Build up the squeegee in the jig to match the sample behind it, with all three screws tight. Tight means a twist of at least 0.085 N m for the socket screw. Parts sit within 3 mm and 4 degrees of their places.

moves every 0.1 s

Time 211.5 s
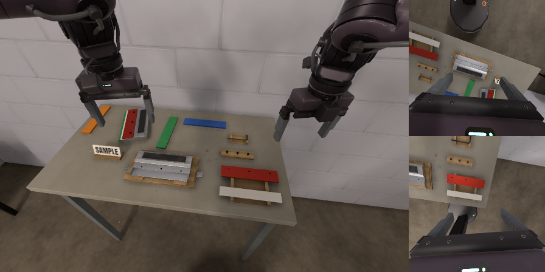C546 R560581329500600500599500512110e600496265 L452572333500600500401500488110e410501270

R499499499 L499500498
B501503497
B505512489
L499499499 B511523478
B517533467
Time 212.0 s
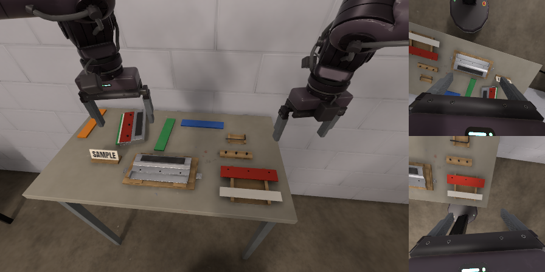C546 R559581329500600500599500512110e599496267 L451572333499600500401499488110e409501269

B521542459
B525550452
B528554447
B529556444
R502500498 B528555445
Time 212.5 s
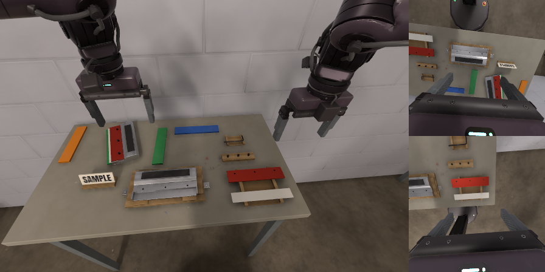C546 R560581329500600500599500512110e603496266 L452573333500600500401500488110e413501268

B527552448
B525547453
B520540460
B515532469
B510522479
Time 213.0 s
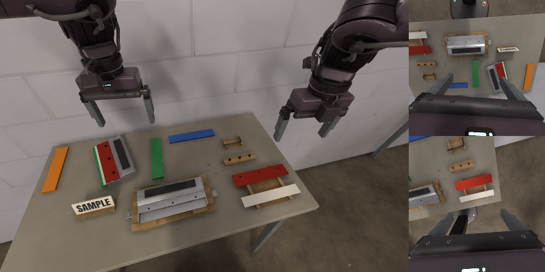C546 R560581328500600500599500512110e603496264 L452573332500600500401500488110e412501269

B505510489
hold
L504499498
hold
hold
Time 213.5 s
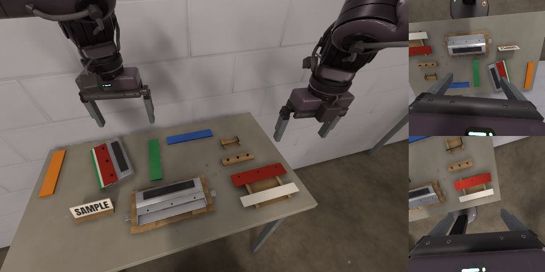C546 R560581329500600500599500512110e599497265 L452572333500600500401500488110e409501271

hold
hold
hold
hold
hold
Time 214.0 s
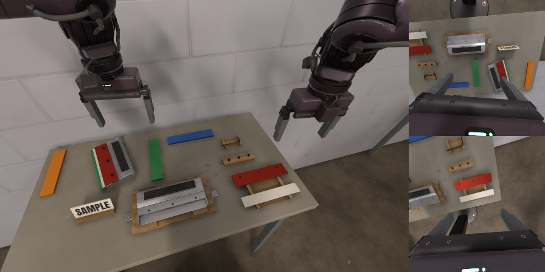C546 R560581328500600500599500512110e600496265 L452573333500600500401500488110e410501270

L499511504500499500460e505500504
L498525511500498500460e508501507
L497536517500498500460e508509515
L496543521500498500500e505518521
L496546522501497500500e505523524
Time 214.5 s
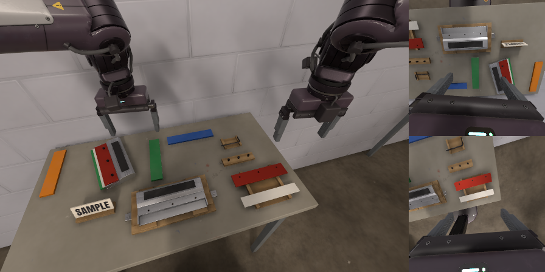C546 R560581329500600500599500512110e600497265 L451590341500600499401499485110e413505276

L496547522501497500500e506525523
L497546522501497499500e506531524
L496546522501497500464e505537525
L496546521501497500500e508537524
L497546522501497500500e510539522
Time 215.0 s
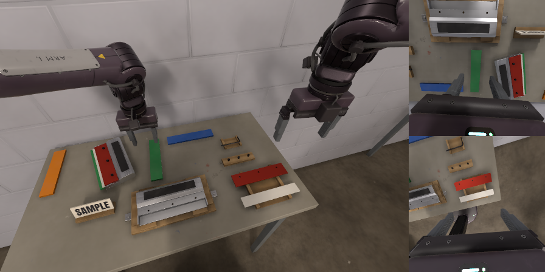C546 R560581328500600500599500512110e600496264 L449613353500600499402500479059e416521289

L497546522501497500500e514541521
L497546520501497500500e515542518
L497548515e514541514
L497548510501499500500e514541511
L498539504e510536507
